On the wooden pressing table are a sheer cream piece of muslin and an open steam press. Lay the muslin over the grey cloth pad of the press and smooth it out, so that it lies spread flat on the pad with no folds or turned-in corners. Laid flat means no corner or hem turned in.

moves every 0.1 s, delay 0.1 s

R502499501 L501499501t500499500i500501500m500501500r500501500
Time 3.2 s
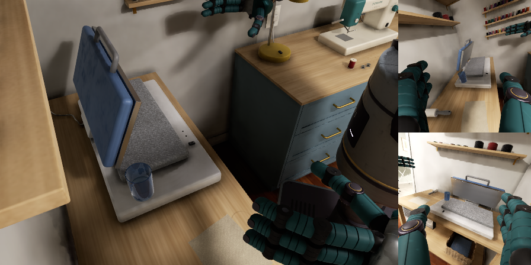C544 R531618541432506427428480566202t500381732i537616735m500616735r463616735e646518579 L548617333428507569568527568202t500620732i537383734m500383734r463383734e625499282

L502505502499500498500t500494500i500506500m500506500r500506500
L501516505497501495500t500488500i500512500m500512500r500512500
R501500500 L500530509494502491500t500489500i500512500m500512500r500512500
L500543513492504486500t500491500i500511500m500511500r500511500
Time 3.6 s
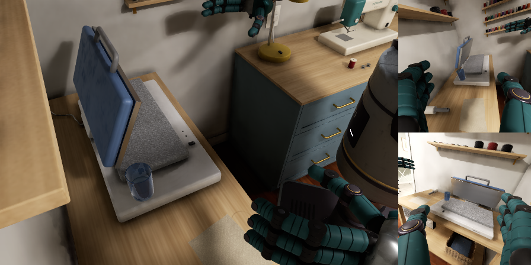C544 R531618542432506427428480566202t500381732i537616735m500616735r463616735e646517579 L548622334429512569570525567189t500611732i537393735m500393735r463393735e624500282

L503552518490506483500t500493500i500511500m500511500r500511500
L507556522487509482500t500494500i500511500m500511500r500511500
L513557523484513483500t500494500i500511500m500511500r500511500
L518556522482516484500t500493500i500511500m500511500r500511500
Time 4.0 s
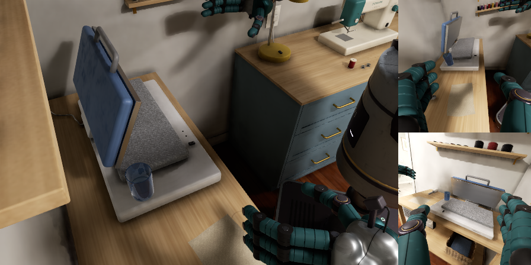C544 R531618541432506427428480566202t500381732i537616735m500616735r463616735e646517579 L551648343445540574583516553164t500601733i537409735m500409735r463409735e613503283

L522552520481520487500t500492500i500511500m500511500r500511500
L525547518480523490500t500491499i500511500m500511500r500511500
L524541514480525494500t500491499i500511500m500511500r500511500
L521536510481526497500t500490499i500512500m500512500r500512500
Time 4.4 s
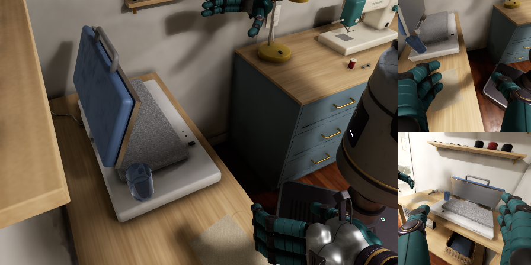C544 R531618541432506427428480566202t500381732i537616735m500616735r463616735e646517579 L561670350474563573597514522140t500591732i537422735m500422735r463422735e600505288

L517529508482527500500t500490500i500512500m500512500r500512500
L514523507484528502500t500489500i500512500m500512500r500512500
L512517507487528504500t500489500i500512500m500512500r500512500
L509514507489529505500t500489500i500512500m500512500r500512500
